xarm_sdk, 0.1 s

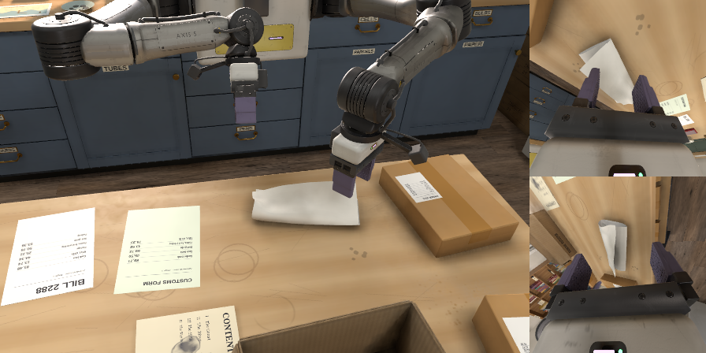R 421 -78 1021, 50 -5 -87, -86 9 -50, 94. L 619 89 990, 0 0 -100, 63 -78 0, 53. Base. Camera 1201 -194 1503, -76 16 -63, 19 98 1
right.set_servo_cartesian([421.1, -78.1, 1020.8, -150.0, 0.0, -95.9])
right.set_gripper_position(849)
left.set_servo_cartesian([618.9, 88.7, 989.9, -180.0, 0.0, 39.2])
left.set_gripper_position(475)
base.move(0.0, 0.0, 0.0)

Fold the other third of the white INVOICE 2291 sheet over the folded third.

right.set_servo_cartesian([421.0, -78.3, 1020.7, -150.0, 0.0, -95.9])
left.set_servo_cartesian([611.5, 78.6, 967.8, -180.0, 0.0, 57.2])
base.move(0.0, -0.1, 0.0)
